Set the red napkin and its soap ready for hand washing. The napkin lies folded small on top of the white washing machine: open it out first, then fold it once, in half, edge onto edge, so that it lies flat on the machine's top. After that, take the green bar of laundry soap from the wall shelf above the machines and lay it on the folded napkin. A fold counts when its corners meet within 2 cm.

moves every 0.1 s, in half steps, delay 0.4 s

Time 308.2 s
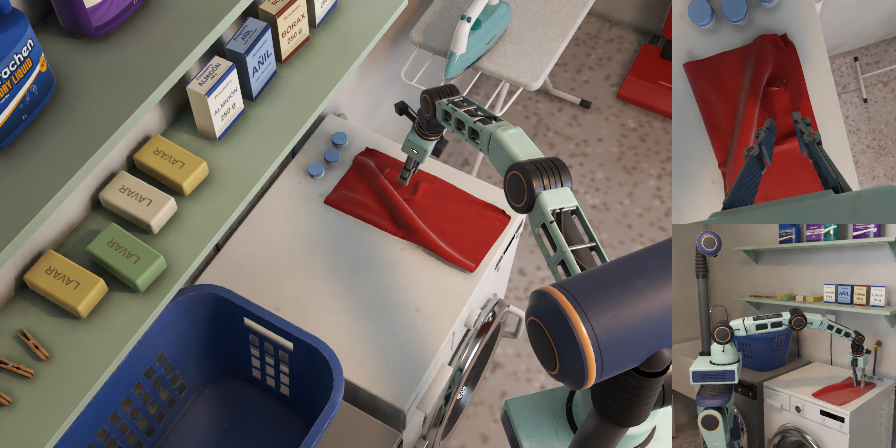C556 R525894550480597511552501585029e574795468

R497510503
R498508501501498502500
R498508501501498502500
R498508504501500502500
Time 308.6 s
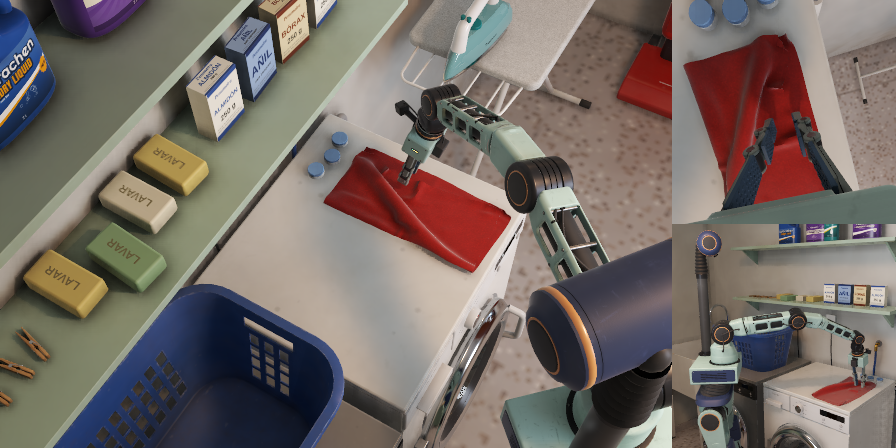C556 R525894550480597511553501585029e574795468

R497508503501500502500
R497508503503500503500
R498508501
R500508500
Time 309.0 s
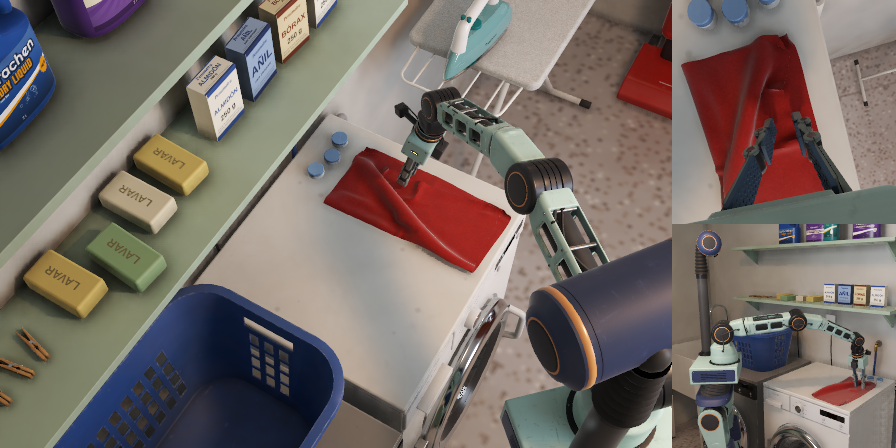C556 R524896550479597512552501586029e574796468

R500510500
R500510500
R500510500
R500500500
